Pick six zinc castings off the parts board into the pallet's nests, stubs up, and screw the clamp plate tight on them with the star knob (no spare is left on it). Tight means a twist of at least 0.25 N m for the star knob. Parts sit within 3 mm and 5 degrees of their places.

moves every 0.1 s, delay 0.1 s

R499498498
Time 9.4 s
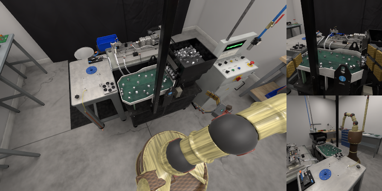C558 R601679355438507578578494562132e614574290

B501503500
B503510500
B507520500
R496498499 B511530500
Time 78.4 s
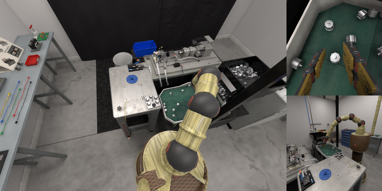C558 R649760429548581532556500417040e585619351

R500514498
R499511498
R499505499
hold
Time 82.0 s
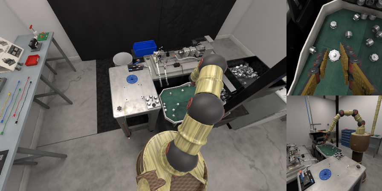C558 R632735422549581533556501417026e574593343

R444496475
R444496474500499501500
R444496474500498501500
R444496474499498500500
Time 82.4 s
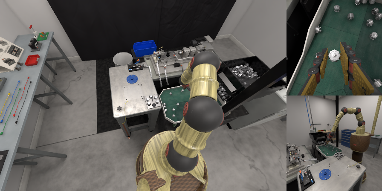C558 R610733413549581533556500417026e561586338

R444496475499498500500
R444496476499497500500
R444496475500497501500
R444496475500497501500
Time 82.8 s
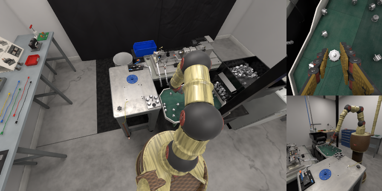C558 R588732404548581534559500419026e548581333

R444496475500496501500
R444496475499495500500
R444496475499495500500
R444496475499494500500
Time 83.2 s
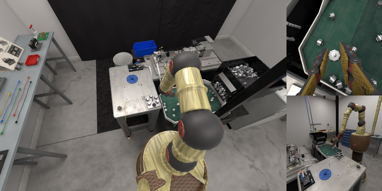C558 R566730395546581537563500422026e536577327

R444496476500494501500
R444497475500493501500
R446499476499493501500
R451507478499494501500
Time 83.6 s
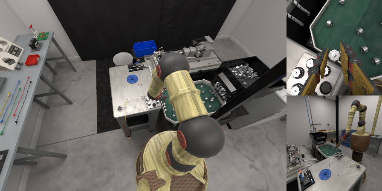C558 R544729386543581541569500428026e523575321

R459515482499495501500
R473518488
R487515494500498501500
R496509497
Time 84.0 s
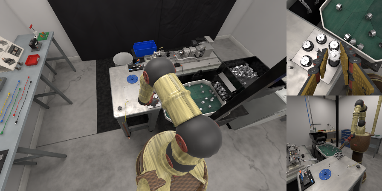C558 R527734380540581543574499433026e513578319

hold
hold
hold
hold
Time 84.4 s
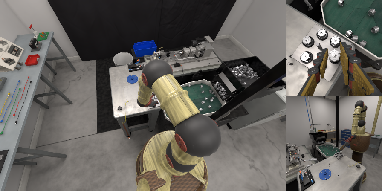C558 R526736379539581544574500433026e512580319

hold
R502499500
R503499501
R503499501
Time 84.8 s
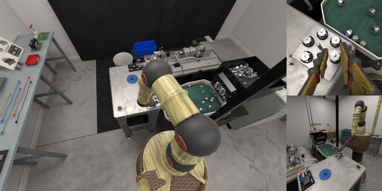C558 R526736379539581544574500433026e512580319

hold
hold
R502499499
R502503500
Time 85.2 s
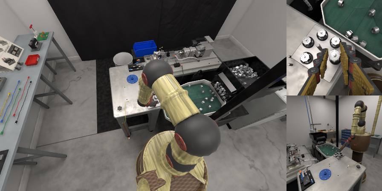C558 R526736379539581543574500433026e512580320

R503509500
R503516500
R503520499
R502518499
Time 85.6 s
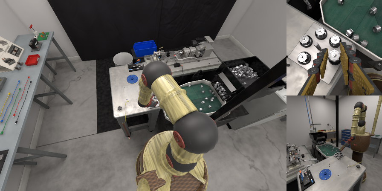C558 R527741380539581543574500433026e512583321

R501512499
R501507499
R501505499500500500510
R501502499500500500509
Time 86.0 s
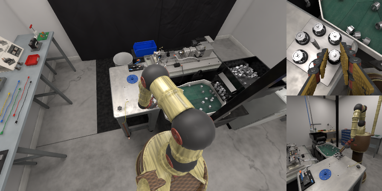C558 R527747379539581543574500433026e511589323

R501501500
hold
hold
hold
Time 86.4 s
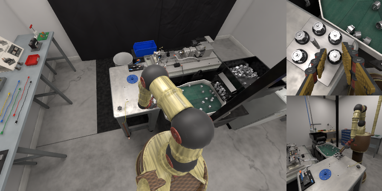C558 R527748380539581543574500433035e511590324

hold
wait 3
R502493499
R502485499
R501471499
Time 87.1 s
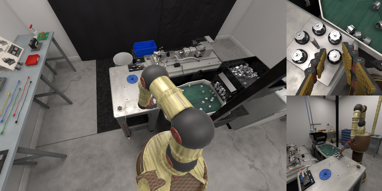C558 R527747379539581543574500433035e511589323

R500462501500500500509
R492461512500497500500
R484468525500494500500
R475481537500492500500
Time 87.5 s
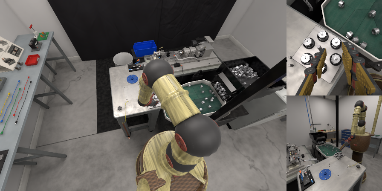C558 R526734381538581544576500434035e513578319

R471493543500491500500
R468499546500490500500
R468498546500490500500
R468497544501490500500
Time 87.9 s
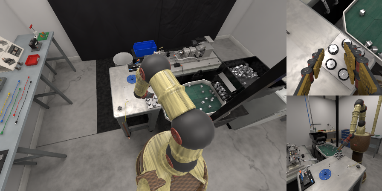C558 R514730398533581548583500444044e510578324

R469497544501491500500
R469497544501491501500
R468497546501491501500
R468498545501491501500
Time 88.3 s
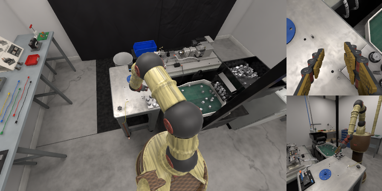C558 R500730419526581552590499456044e504583334

R468498545501491501500
R469497545501491501500
R469497545501492500500
R469497545501492500500
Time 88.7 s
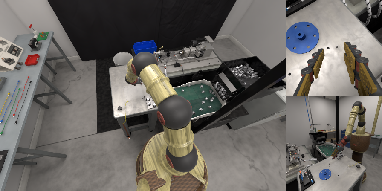C558 R488730435520581555594500466044e501588340

R468498545500492501500
R470502544501492501500
R472508540501493501500
R479519530
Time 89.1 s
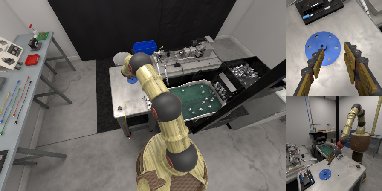C558 R476730453515581557597499476044e497596348

R485525522501498501500
R493524512
R497515506
R500506501
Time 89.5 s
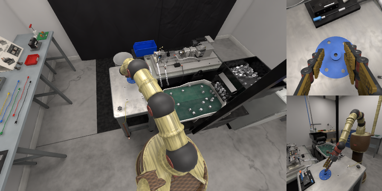C558 R469740463513581557598499480044e494610353

hold
hold
hold
hold
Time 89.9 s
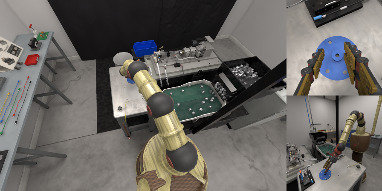C558 R468742464512581558598500480044e493612354

hold
hold
R502497498
hold
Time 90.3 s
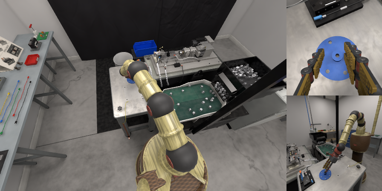C558 R468742464512581558598500480044e493613354

hold
hold
hold
R505504500
R507510501
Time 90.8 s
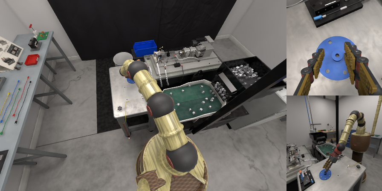C558 R468742464512581558598500480044e493612354

R508518501
R506521502
R504519500
R502512499
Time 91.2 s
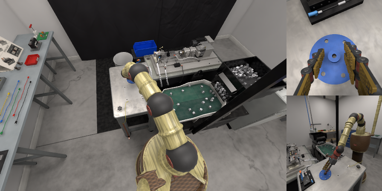C558 R470750465512581557598500480044e494618356

R500503498
hold
R501498498
R502498498500500500460
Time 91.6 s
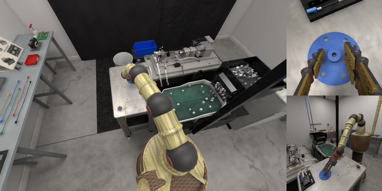C558 R470752465512581558598500480044e494621356

R502499499500500500460
R502499499500500500460
hold
hold
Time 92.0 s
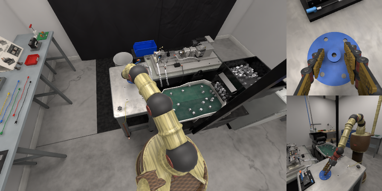C558 R470752465512581557598500480044e494622356

R501498498500500500460
R501498498500500500464
hold
hold
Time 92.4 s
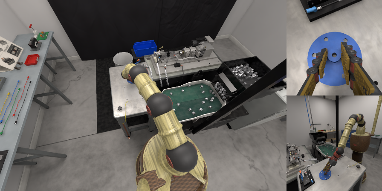C558 R470752465512581557598500480029e494622356

hold
hold
hold
R502492498
R502484498
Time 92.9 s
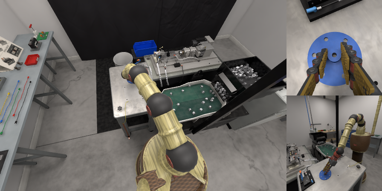C558 R470752465512581557598500480029e494622356

R502468499
R503456497
R510450490
R519453481500499500500
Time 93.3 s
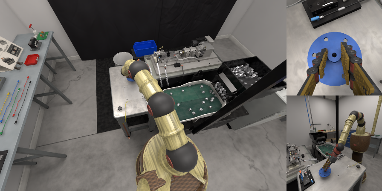C559 R471740464512581558598500480029e495613354

R530468471
R538483464500498500500
R544496459e520479487
R544498459500498500500
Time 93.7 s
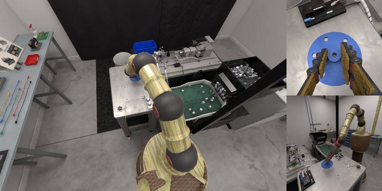C558 R482730453510581558598500483029e501595348

R543500458
R543499459
R543499458499500499500
R543499458499499499500
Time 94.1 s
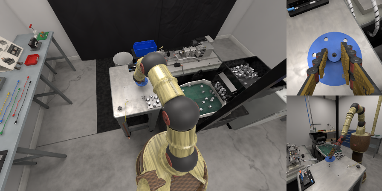C558 R498729437509580559599500484029e511588339

R543499459
R542499459
R539499462
R535499466
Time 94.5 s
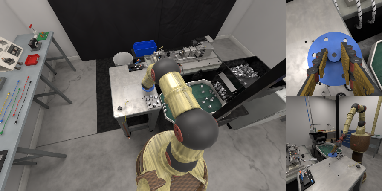C558 R514729420509581558599500485029e521585326

R526500475
R517499484500501500500
R508499493
hold
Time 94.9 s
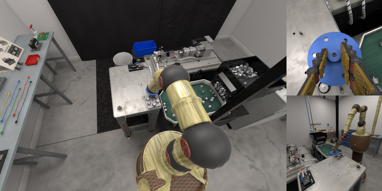C558 R523729412509581558599500485029e527584317

hold
hold
hold
hold
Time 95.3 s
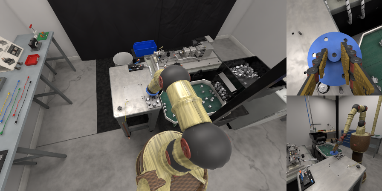C558 R524730412509581558599500485029e528584316

hold
R500498499
hold
hold
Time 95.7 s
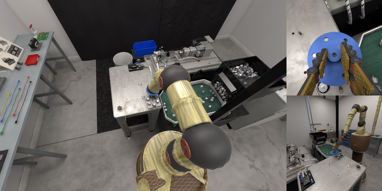C558 R523730412509581558599500485029e528584317

hold
R501497493
R501497487
R501498476
R501498467e500497483
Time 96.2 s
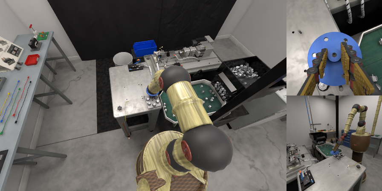C558 R524730409509581558599500484029e528584314

R502498461
R502499463
R502502471
R501504481
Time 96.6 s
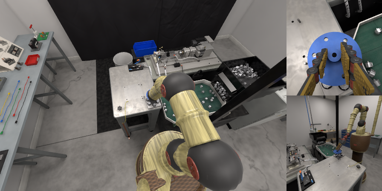C558 R524730396509580559599500485029e529582305

R501506492
R501507497
R501507499
R501505499
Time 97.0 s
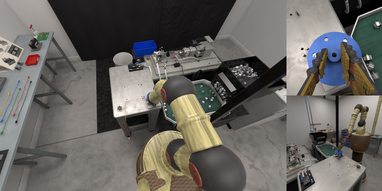C558 R524733391509581558599500485029e529583304

R501504499
R501504498
hold
hold
